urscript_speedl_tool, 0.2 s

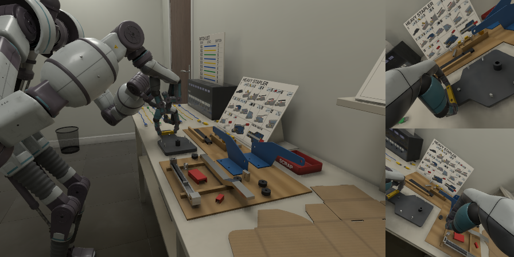R -92 181 807, 0 100 0, 93 0 36, 0, tips 20 49 154, 25 65 155, 9 54 92. L -119 349 1090, 0 100 0, -93 0 -36, 35, tips 22 -19 153, 22 -94 154, 9 -56 79. Camera 385, 0 30 96, 100 0 0

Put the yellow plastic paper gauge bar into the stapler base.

speedl(in_tool([0.000, 0.000, 0.000, 0.00, 0.00, 0.00]), a=5) # right
rq_move(255) # right
set_thumb([0.000, 0.000, 0.000]) # right
set_index([0.000, 0.000, 0.000]) # right
set_middle([0.000, 0.000, 0.000]) # right
speedl(in_tool([0.000, -0.001, 0.006, 0.00, 0.00, 0.00]), a=5) # left
rq_move(210) # left
set_thumb([-0.008, 0.061, 0.009]) # left
set_index([-0.010, -0.066, 0.011]) # left
set_middle([0.000, 0.000, 0.000]) # left
